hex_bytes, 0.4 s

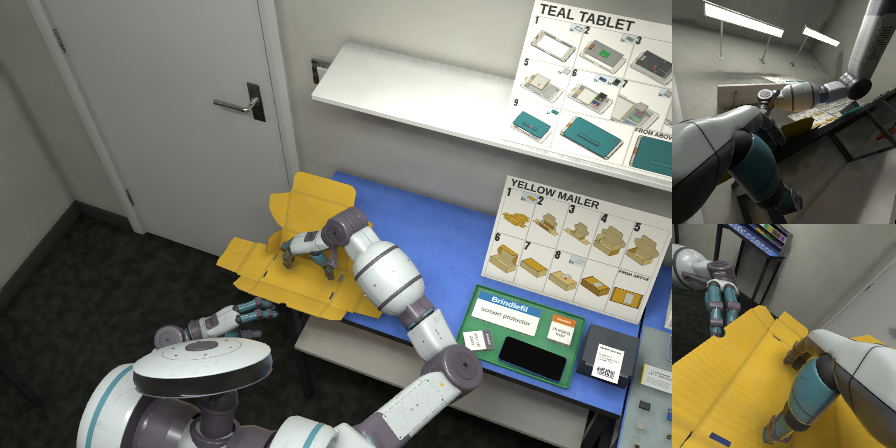R -175 1663 1133, -1 100 1, -92 -1 39, 106, tips 21 -5 153, 30 121 154, 6 123 154. L -306 1723 997, 81 52 26, -50 85 -15, 85, tips 21 -5 153, 30 -110 155, 5 -110 154. Base. Camera 2487, -5 79 61, 100 6 0

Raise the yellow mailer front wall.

8008008008008008001D08008008008008008008037E780C7D474979C7967FF8034518008008008008008008077F0802800800800
